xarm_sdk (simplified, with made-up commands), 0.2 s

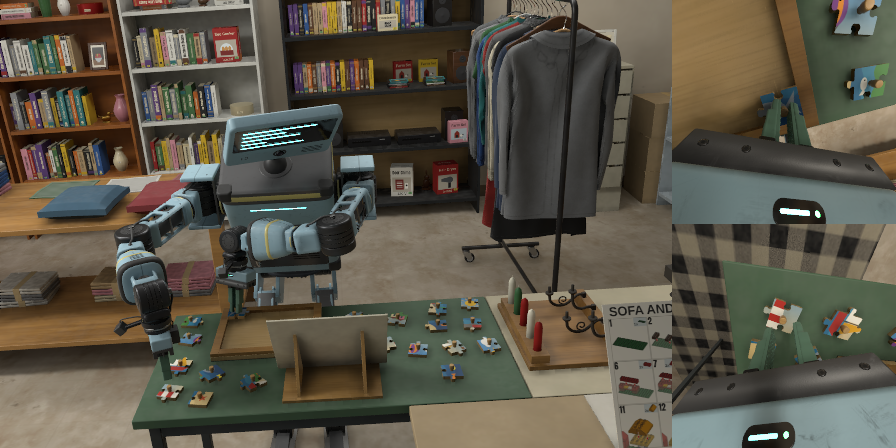R 670 -250 69, -1 0 -100, -93 -37 1, 26. L 340 -132 49, 16 -9 -98, -47 -89 0, 11. Base. Camera 1976 233 962, -93 -3 -38, -1 100 -6
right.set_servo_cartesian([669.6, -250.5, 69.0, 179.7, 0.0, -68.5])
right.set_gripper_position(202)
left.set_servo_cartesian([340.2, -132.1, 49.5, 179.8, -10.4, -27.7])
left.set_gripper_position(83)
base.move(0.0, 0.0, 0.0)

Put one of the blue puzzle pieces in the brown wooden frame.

right.set_servo_cartesian([669.7, -250.7, 69.2, 179.6, 0.1, -68.4])
left.set_servo_cartesian([340.2, -132.0, 43.5, 179.8, -10.4, -27.7])
left.set_gripper_position(2)
base.move(-0.1, 0.2, 0.0)
